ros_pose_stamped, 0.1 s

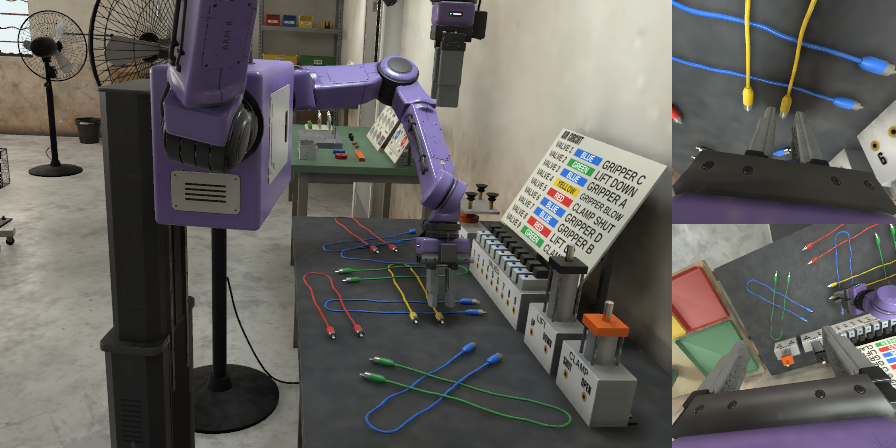R 391 -164 459, 0 0 -100, 0 100 0, 94. L 447 61 43, 5 -27 -96, 98 19 0, 24. Base. Camera 305 -1079 541, -6 95 -30, 100 8 5
right_pose: {position: {x: 0.3910, y: -0.1637, z: 0.4588}, orientation: {x: -0.001, y: 1.000, z: 0.000, w: 0.001}}
right_gripper: {position: 0.0940}
left_pose: {position: {x: 0.4467, y: 0.0611, z: 0.0428}, orientation: {x: 0.629, y: 0.765, z: -0.088, w: 0.107}}
left_gripper: {position: 0.0239}
base: {forward: 0.0000, left: 0.0000, turn_left: 0.000}

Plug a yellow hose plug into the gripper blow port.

right_pose: {position: {x: 0.3910, y: -0.1632, z: 0.4589}, orientation: {x: -0.001, y: 1.000, z: 0.001, w: 0.001}}
left_pose: {position: {x: 0.4462, y: 0.0638, z: 0.0377}, orientation: {x: 0.629, y: 0.765, z: -0.088, w: 0.107}}
left_gripper: {position: 0.0233}
base: {forward: -0.0001, left: 0.0000, turn_left: 0.001}
